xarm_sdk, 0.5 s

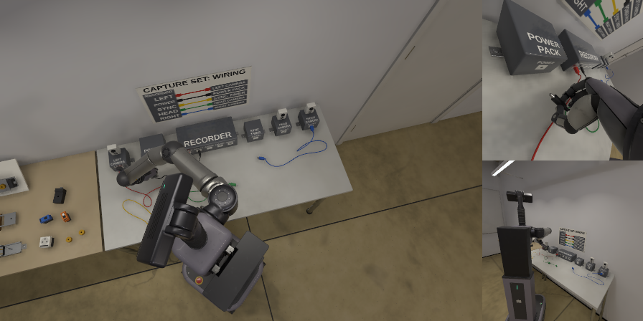R 499 -121 73, 0 0 -100, -21 -98 0, 0, tips 14 29 89, 16 47 91, 6 36 56, -8 34 50. Base. Camera -131 36 1514, 21 -31 -93, -81 -59 1
arm.set_servo_cartesian([498.5, -120.9, 72.5, -180.0, -0.2, -12.4])
arm.set_gripper_position(0)
arm.move_thumb(14.0, 29.3, 89.4)
arm.move_index(15.9, 47.0, 90.9)
arm.move_middle(5.6, 36.3, 55.7)
arm.move_ring(-8.3, 34.1, 50.0)
base.move(0.0, 0.0, 0.0)

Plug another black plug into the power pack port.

arm.set_servo_cartesian([498.3, -121.3, 76.7, -180.1, -0.1, -12.5])
arm.move_thumb(17.2, 46.0, 80.1)
arm.move_index(18.9, 31.1, 80.3)
arm.move_middle(5.6, 37.4, 53.3)
arm.move_ring(-8.3, 35.9, 46.6)
base.move(-0.1, 0.0, 0.0)
